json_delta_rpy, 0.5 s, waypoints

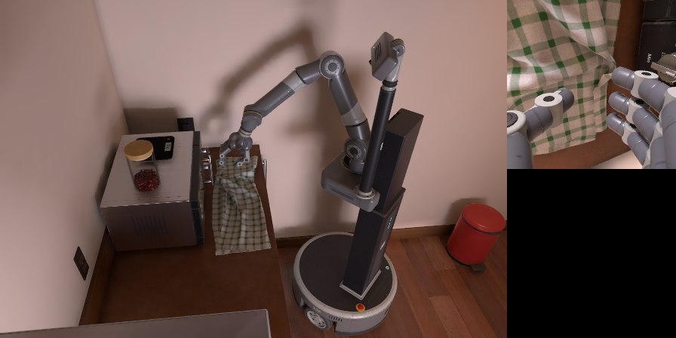R 548 343 1010, 28 28 -92, 69 60 40, 40, tips 0 -32 176, 30 31 178, 0 31 178, -30 31 178. Camera -479 1373 2166, 50 -58 -64, -77 -64 -1

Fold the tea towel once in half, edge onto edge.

{"arm": {"position": {"x": -18.7, "y": -89.0, "z": 5.0}, "rotation": {"roll": -10.2, "pitch": 10.8, "yaw": -8.9}, "grip": 0.34, "thumb": {"thumb_x": 0.0, "thumb_y": -7.1, "thumb_z": 0.1}, "index": {"index_x": 0.0, "index_y": 6.8, "index_z": 0.0}, "middle": {"middle_x": 0.0, "middle_y": 6.8, "middle_z": 0.0}, "ring": {"ring_x": 0.0, "ring_y": 6.8, "ring_z": 0.1}}}
